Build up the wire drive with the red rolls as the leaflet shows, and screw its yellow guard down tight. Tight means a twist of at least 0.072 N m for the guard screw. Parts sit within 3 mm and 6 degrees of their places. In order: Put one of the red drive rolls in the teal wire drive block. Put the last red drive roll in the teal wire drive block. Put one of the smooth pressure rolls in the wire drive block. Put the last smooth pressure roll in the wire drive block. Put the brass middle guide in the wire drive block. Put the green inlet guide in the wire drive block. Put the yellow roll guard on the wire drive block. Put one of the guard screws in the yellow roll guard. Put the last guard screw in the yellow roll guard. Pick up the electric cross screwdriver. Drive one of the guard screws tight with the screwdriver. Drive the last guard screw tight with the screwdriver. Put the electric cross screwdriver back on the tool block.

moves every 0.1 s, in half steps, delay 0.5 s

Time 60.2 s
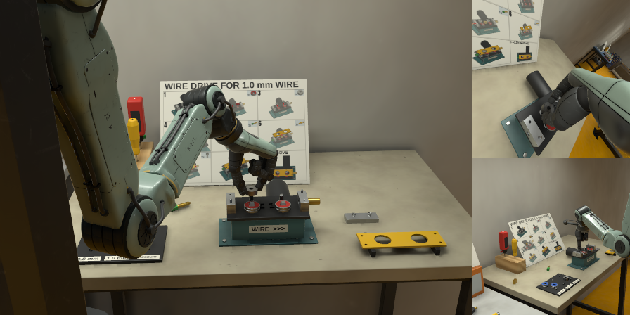C525 R506648526500600500588500548013t520533648i521576650m508554576r486551568e451612430

hold
hold
Rt501508498i501493498
Rt500503500i500497500
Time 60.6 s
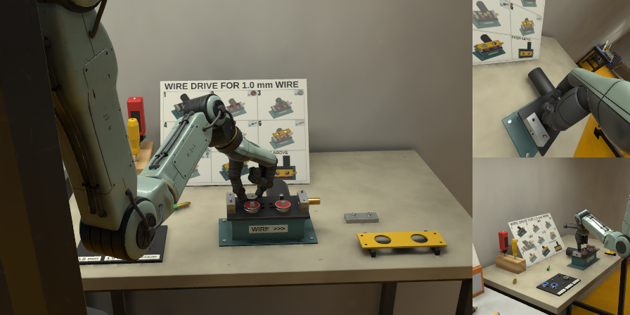C525 R506652526500600500588500548013t520533648i521576650m508554576r486551568e451613430

Rt500499500i500501500
hold
R500502500t500499500
Rt500499500i500501500
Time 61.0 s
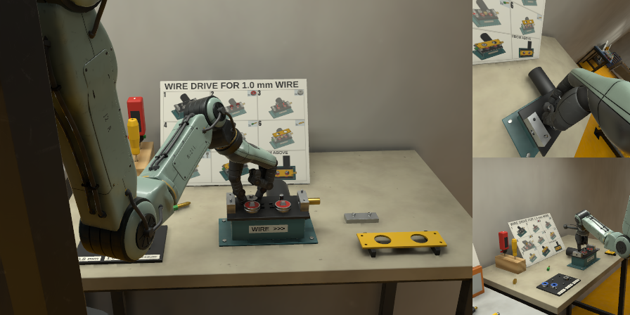C525 R506652526500600500588500548013t520533648i521576650m508554576r486551568e451613429

Rt500497500i500503500
Rt500496500i499504500
Rt500497500i499505500m500499503r500499503
Rt500499500m500498508r500499506
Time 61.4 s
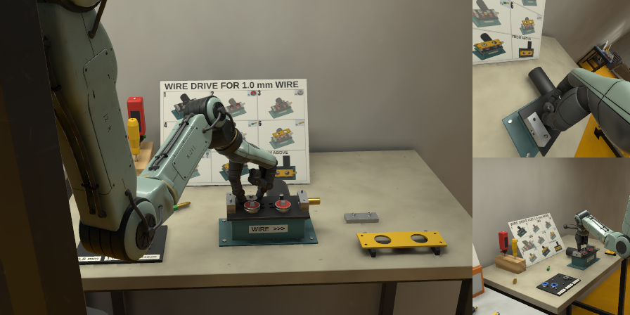C525 R506652526500600500588500548016t520531648i521578650m508554576r486551568e451613429

R500496500t500501500m500498509r500499506
R500482500m500500507r500499507
R498466499t500499500i499501500m500500503r500499506
R485448493t500498500i500502500m500500503r500499504
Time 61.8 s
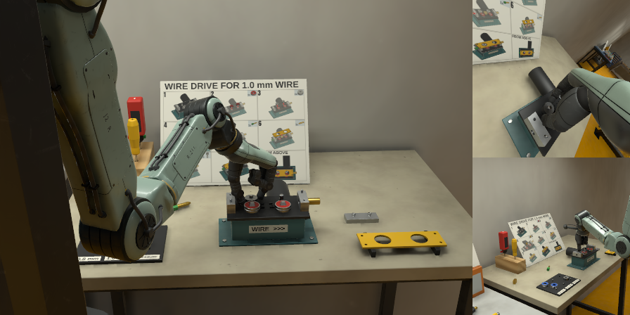C525 R506653526500600500588500548021t520528648i520582650m508553576r486551568e451613429

R466442488i500502500r500499502
R441468481i500501500m500500503
R417500476m499501502
R408518471
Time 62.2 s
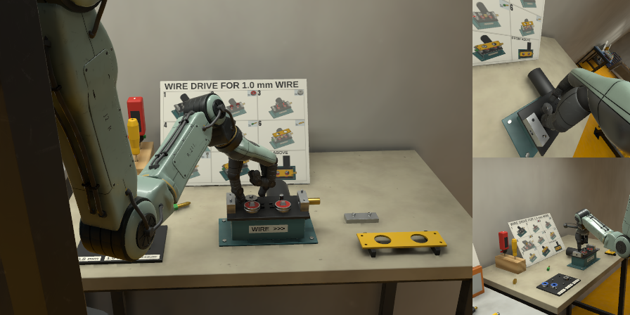C525 R506649526500600500588500548021t520528648i520584650m508552586r486549577e451613430

R408524471
R408526471
R408526471
R408526471
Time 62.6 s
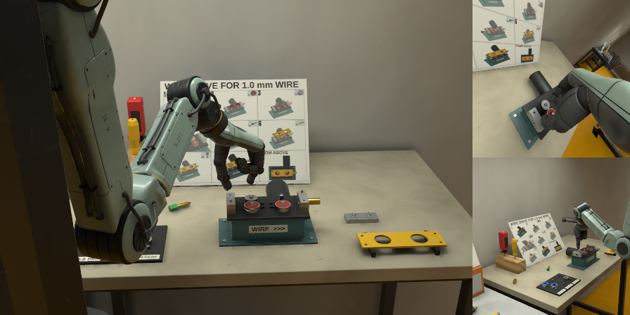C525 R494642522500600500588499548023t519527648i520586650m508552589r486548579e447613425

R408526471
R411524471
R415524472
R429526477
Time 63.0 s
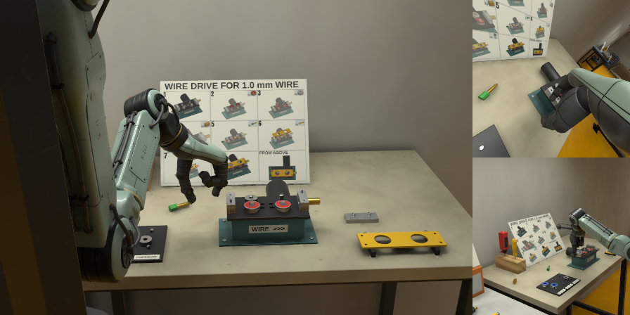C525 R473647515501600501588499548024t520526648i520586650m508552589r486548579e444614414

R447526484
R471526492
R490524497
hold
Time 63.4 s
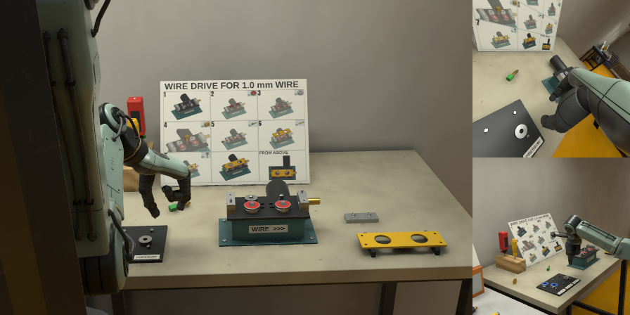C525 R454652509501600501588499548024t520526648i520587650m508552589r486548579e445614408

hold
R500500500
hold
hold
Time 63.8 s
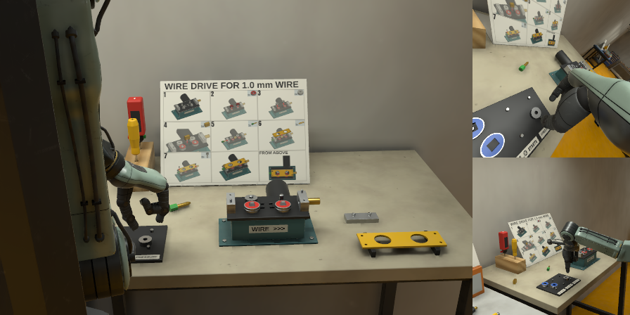C525 R446657506501600500588499548024t520526648i520586650m508552589r486548579e446614406

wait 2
R498512503
R494524508
R493528509
R494530508
R495530503
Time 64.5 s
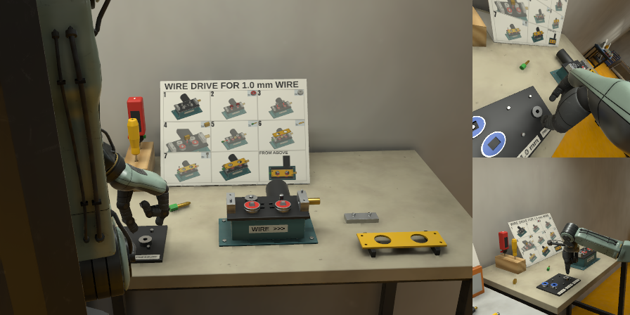C525 R446658506500600500588500548024t520526648i520586650m508552589r486548579e446614406

R497526500
R499522502
R500516500
R500508500
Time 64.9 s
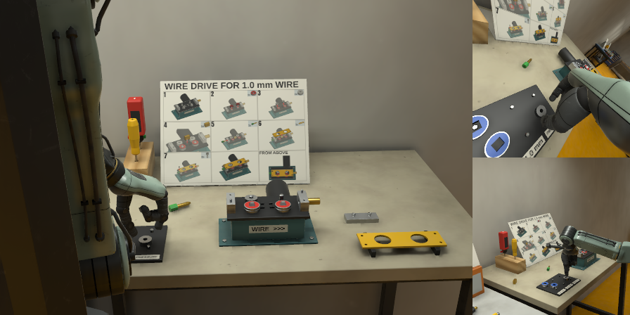C525 R445663508500600500588500548024t520526648i520586650m508552589r486548579e446614408

hold
hold
Rt500501500i500498500
Rt500504500i500495500
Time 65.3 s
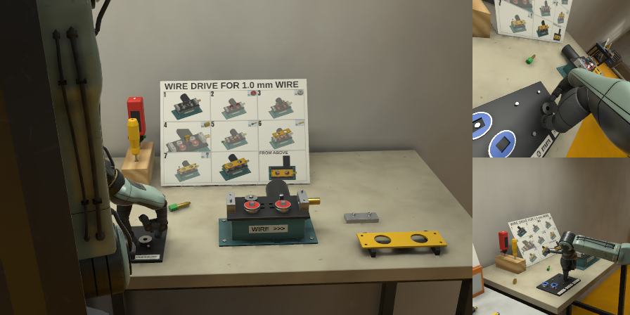C525 R444669508500600500588500548024t520526648i520586650m508552589r486548579e446614408

Ri500494500
Rt500504500
Rt500503500i501493499
Rt500503500i501493499
Rt500503500i501494500
Rt500504500i500499500
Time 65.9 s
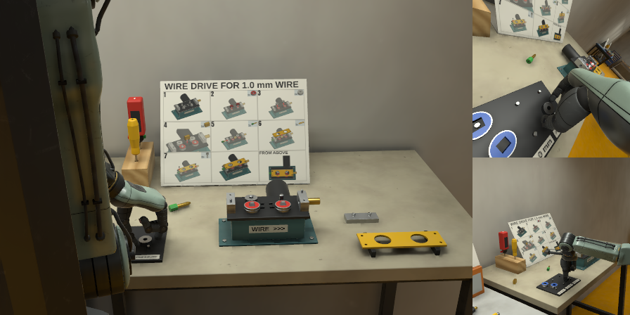C525 R445669508500600501588499548021t520529648i520585650m508552589r486548579e446614408

Rt500501500i500498500
Rt500505499i500495499m500500498r500500498
Rt500508498i501491498m501500496r500500496
Ri501490497
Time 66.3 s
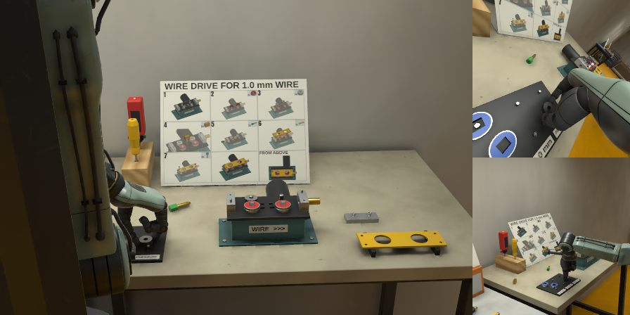C525 R445669508500600501588499548015t520532649i521579650m508552589r486548579e446614408

Rt501510498i502489497m500500496r500500496
Rm500500496r500500497
Rm500500496r500501497
Rm500500496r500501497
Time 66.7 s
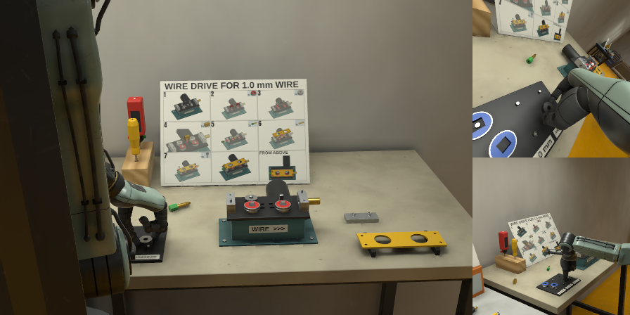C525 R445669508500600501588499548013t520533649i520579650m508552588r486548578e446614408

Rm500500496r500501497
R500500500
R500484500m500500497r500501497
R503464500
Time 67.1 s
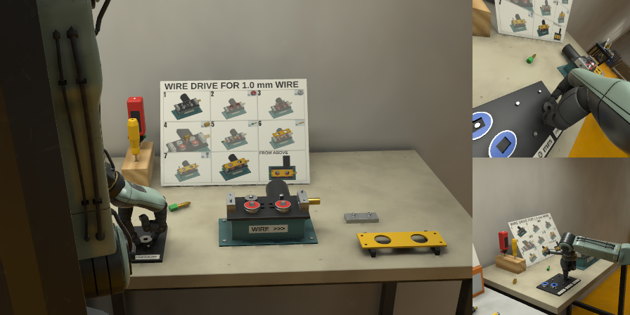C525 R445669508500600500588500548012t519534648i521578650m508553583r486548573e446614408

R520444503t502510498i501490498m500501498r500501498
R542432508
R569440516
R588456521
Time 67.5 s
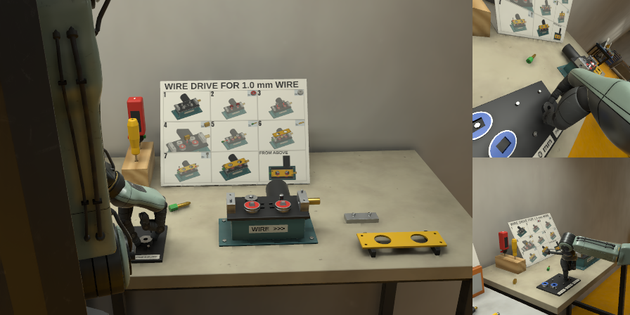C525 R445669508500600500588500548012t519534649i521577650m508553578r486550570e446614408

R595464521
R595466521
R595464521
R596462520
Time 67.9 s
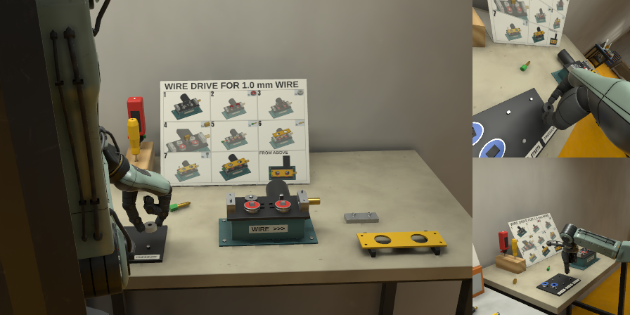C525 R451656510500600500588500548013t519534649i521577650m508554576r486551567e445614409

R596464520
R595464521
R595464521
R595464521
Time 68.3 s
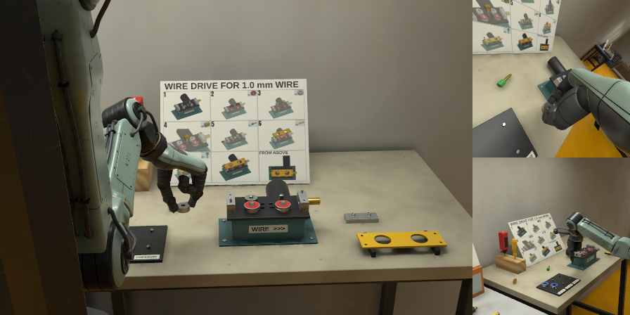C525 R472648515499600500588501548013t519534649i521577650m508554576r486551567e444614415

R596464520
R595470521
R591494520
R580524517
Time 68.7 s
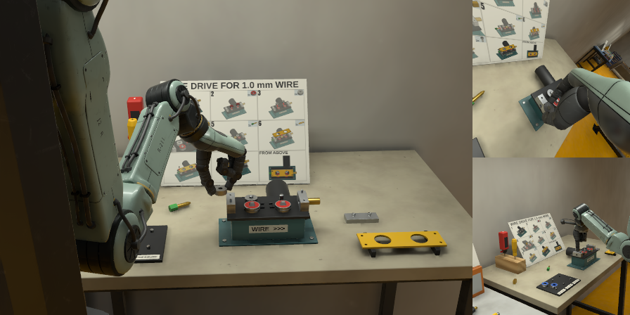C525 R493639520499600500588501548013t519534649i521577650m508554576r486551567e448613426

R550548511
R518558504
R503548500
R497530500
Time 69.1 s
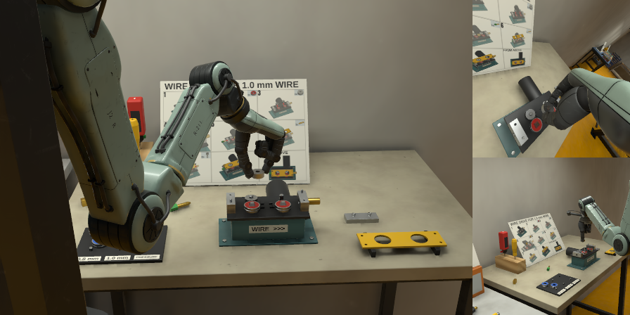C525 R515633525499600500588501548013t519534649i521577650m508554576r486551567e457610437

R497516500
hold
hold
hold
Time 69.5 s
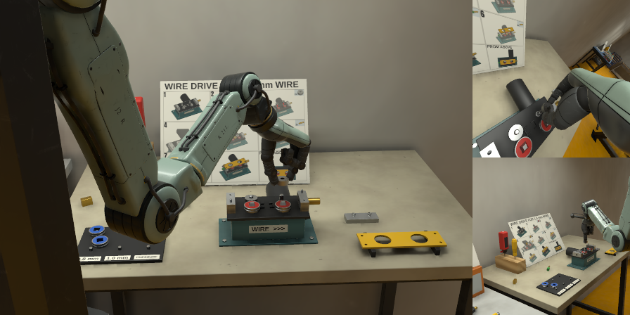C525 R524643527499600499588501548013t519534649i521577650m508554576r486551567e458610437

hold
hold
hold
R498508499
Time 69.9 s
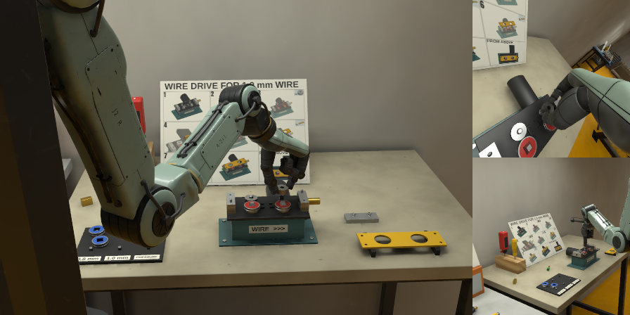C525 R524646527500600500588500548013t519534649i521577650m508554576r486551567e458610436

R498516499
R497520500
R499522502
R500520500t503510497r500501500
R501516498
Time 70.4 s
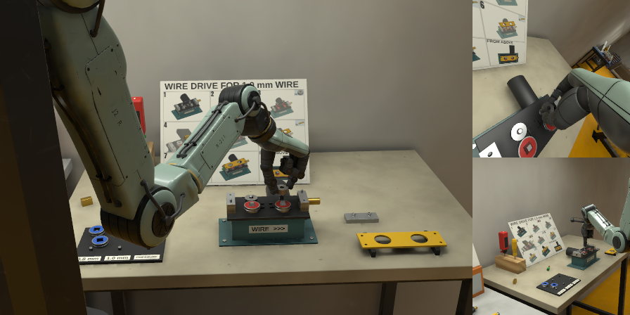C525 R524647527500600500588500548013t519534649i521577650m508554576r486551567e458611436

R500510500
hold
hold
Rt501505499i501495499
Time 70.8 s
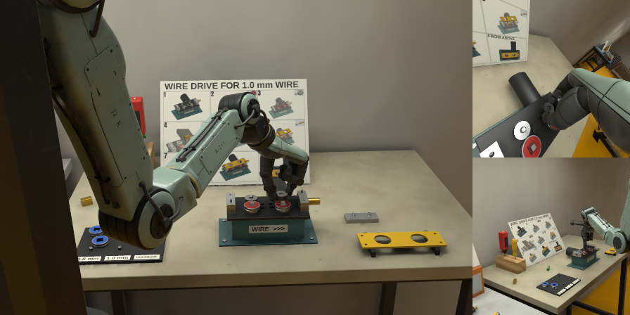C525 R524651527500600500588500548012t520534649i521578650m508554576r486551567e457611435

Rt500499500i500499500
Ri500501500
hold
Rt500499500i500501500
Ri500501500
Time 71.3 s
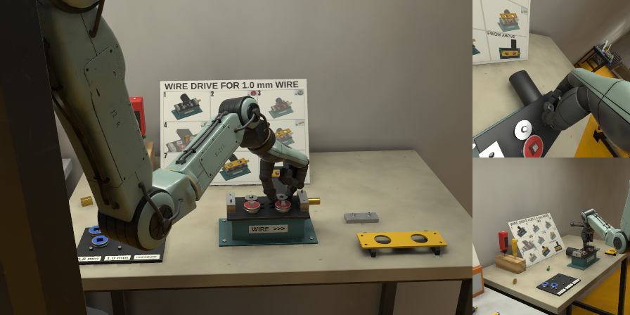C525 R524652527500600500588500548013t520534648i521578650m508554576r486552567e457611435

Rt500495500i499505500
Rt500496500i499504500
Rt500498500i499503500m500499504r500498504
Rm500500507r500497507
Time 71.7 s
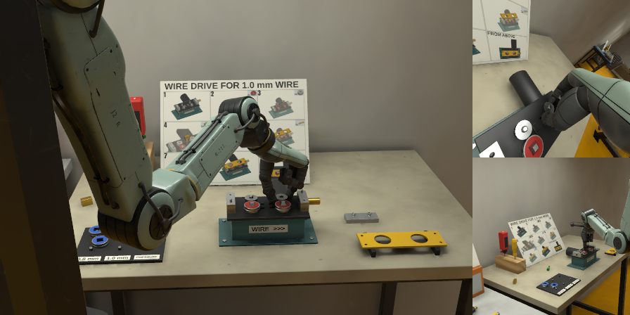C525 R524653527500600500588500548016t520532648i521580650m508554576r486552567e457611435

R500490500m500500507r500497508
R500472500m500501505r500499507
R490452503500496500500t500503500i501495499m499499507r500500506
R471436508500488500500t500501500r500500503
R445450515500480500500t500505499i501493498m500500502r500500499
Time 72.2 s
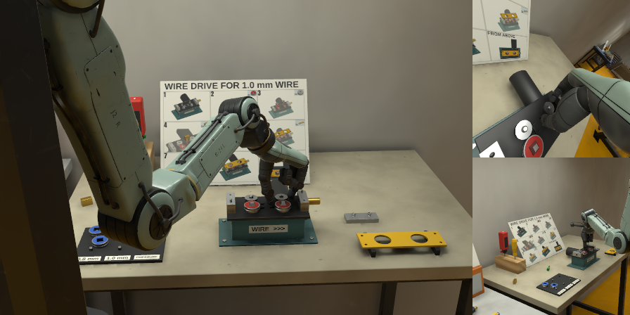C525 R524653527500600500588500548021t520528648i520584650m508553578r486550570e457611435

R420482524499470502500t499501500i500499500m500500501r500500501
R407508528499466502500t499500500r500500501
R401516529500464500500t500502500i500498500m500500499r500500499
R402518527500464500500t500501501i500500501m500501501r501500500
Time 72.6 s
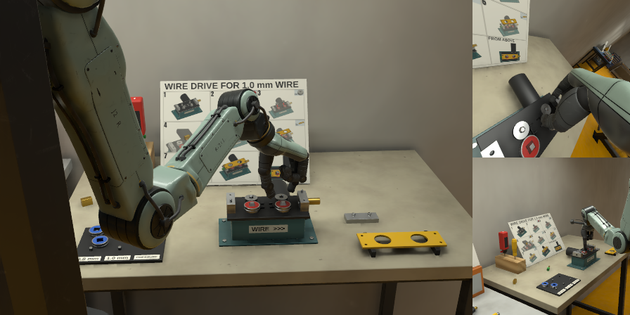C525 R522645527500600500587500550018t520530648i520582650m508552587r486548579e457611436

R403518526500464503500t500501500i500499500m500500501
R404516529500464503500t500506499i500495499m500500499r500500499
R401516529500464503500t499500500i500501500m500500501r499500500
R401518529502464501500t500498501m500500501
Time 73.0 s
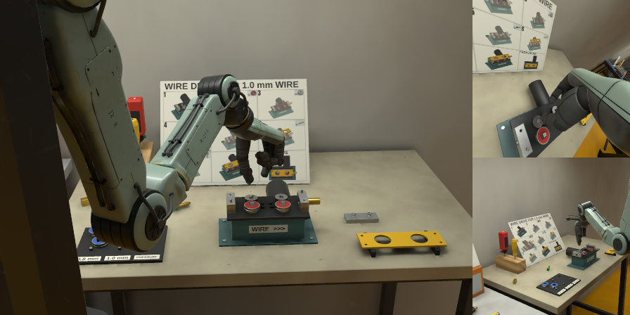C525 R504641532501600500573500568015t519531648i521580650m508552589r486548580e452612433

R402518527502462501500t500497501i499503501r500500501
R402518527500462503500
R404516529500464503500
R404516529500464503500
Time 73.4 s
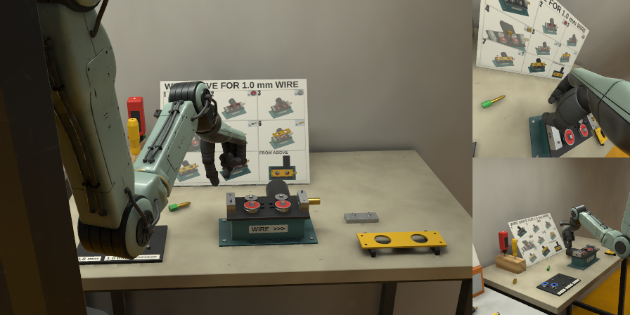C525 R482645538501600500551500586010t520536648i521576649m508552588r487548579e448613430

R402518530500464503500
R401518529502464501500
R402516527502464501500
R405516527500464503500
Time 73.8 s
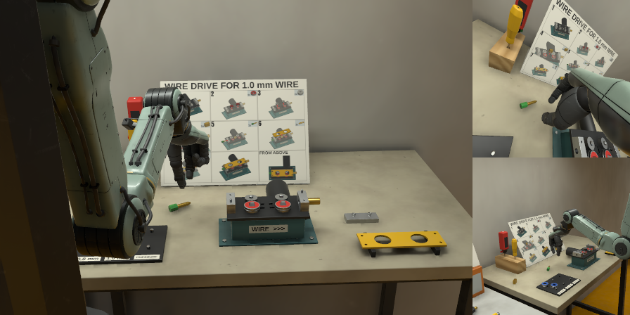C525 R461649544501600500525500597014t519533649i520580650m508552590r487548579e446612431

R404516529500464503500
R402516530500464503500
R404516529502464501500
R412514525502468501500
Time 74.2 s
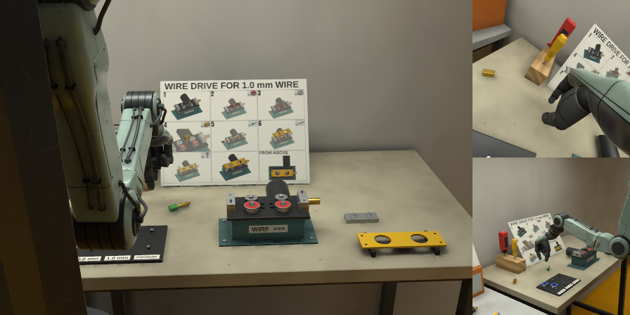C525 R439653550501600500498500600014t519533649i520580650m508552590r487548579e443611436

R426512520500474503500
R444508517500480503500
R466506511500486503500
R481504505502492501500
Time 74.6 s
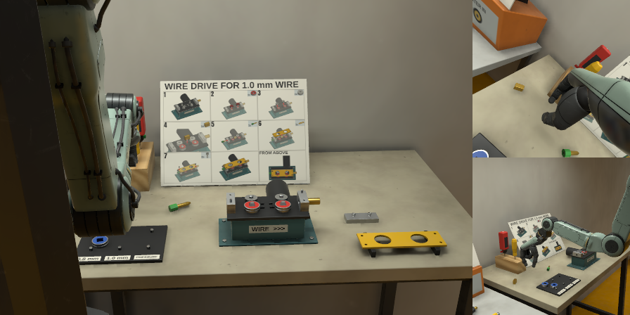C525 R417656556501600500470501595014t519533649i520580650m508552590r487548579e440609445

R492500504
hold
hold
hold
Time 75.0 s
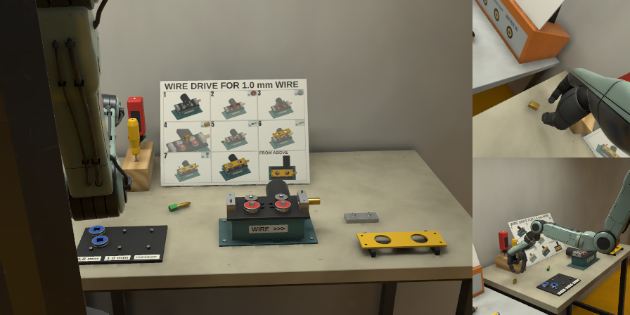C525 R402659560501600500453501588014t519533649i520580650m508552590r487548579e436606451

hold
hold
hold
R494510495
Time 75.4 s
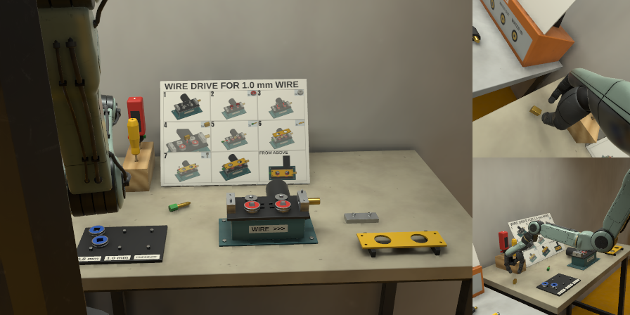C525 R400659560500600500451500587014t519533649i520580650m508552590r487548579e436606452

R489522491499498502500
R488528493
R488528496
R492530494
R497528498
R498522499
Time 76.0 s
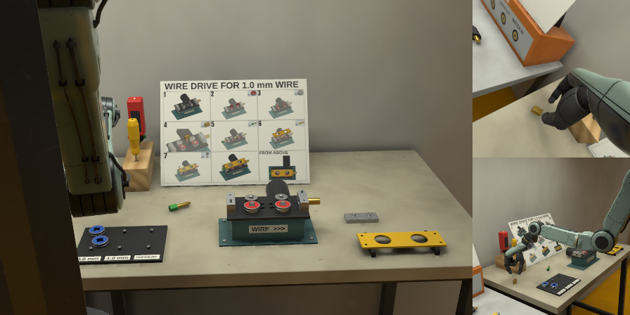C525 R399661559500600500451500587014t519533649i520580650m508552590r487548579e436606451

R500516500
hold
R500502500
hold
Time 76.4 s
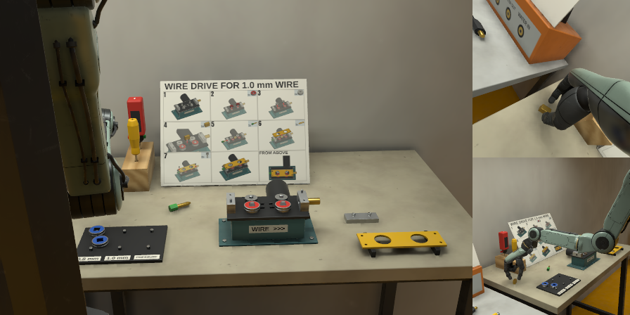C525 R398668558500600500450500587014t519533649i520580650m508552590r487548579e436606451

Rt500505500i501495500
Rt500507500i501493500
Ri501493500
Rt500505500i501493500
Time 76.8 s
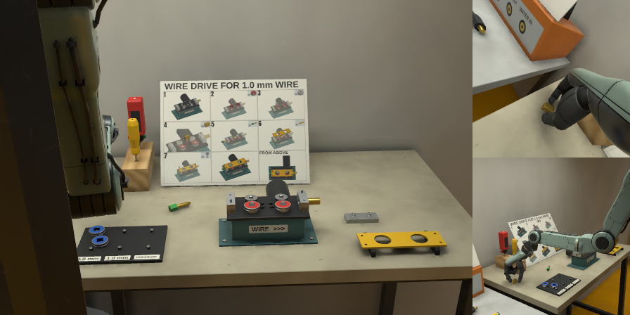C525 R398670558500600500451500587014t519533649i520580650m508552590r487548579e436606451

Rt500505500i501493500
Rt500505500i501493500
Rt501506498i501492497m500500499r500500499
Rt501514495i502486494m500500496r500500497
Rt502520492i503481491r500500496
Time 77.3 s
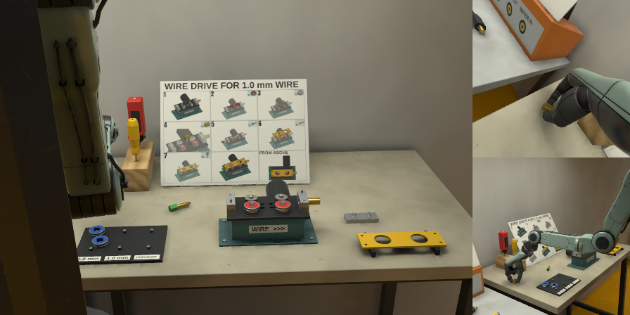C525 R398670558500600500451500587003t520540649i521572651m508552590r487548579e436606451

Ri503482493m500500496r500500496
Rt503520494i504480493m500500496r500500497
Rt503519494m500500496r500500497
Rm500500496r500501497
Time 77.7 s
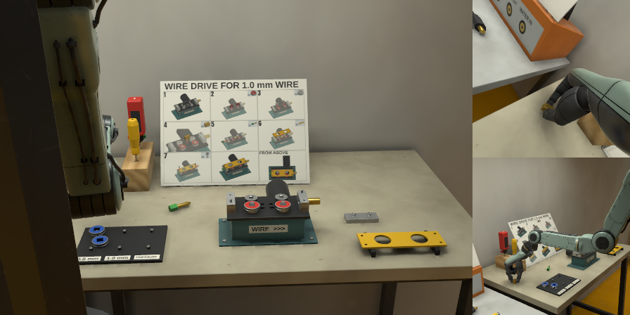C525 R398670558500600500451500587001t519541649i522569650m508552588r487548578e436606451

hold
Ri501480492m500500496r500501497
R500490500
R500472500t504519494m500501497r500501497
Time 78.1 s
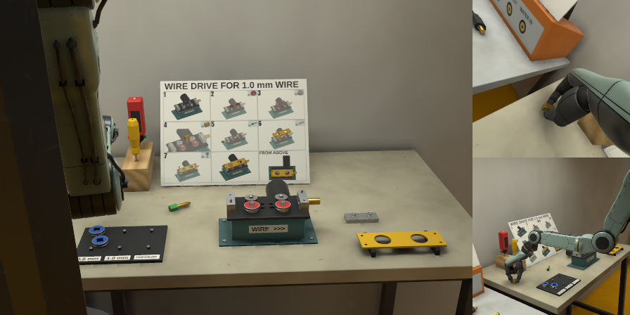C525 R398670558500600500451500587000t519542648i524569651m508552583r487548573e436606451

R512454497500502500500
R534440489500504500500
R559444480500506500500m500501499r500501499
R582464473498510499500
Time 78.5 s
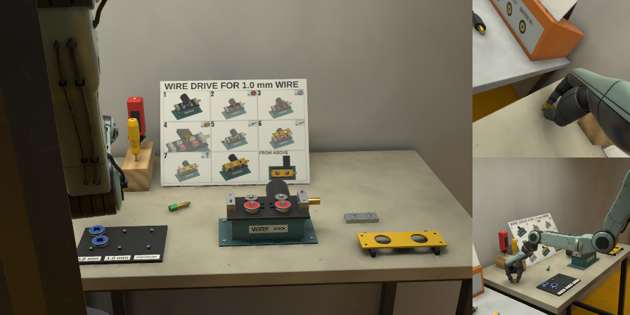C525 R398669558500600500450500587000t518542648i522569651m508553578r487550570e436607451

R595478470498512499500
R600482469498512499500
R600482469498512499500
R599482468498512499500
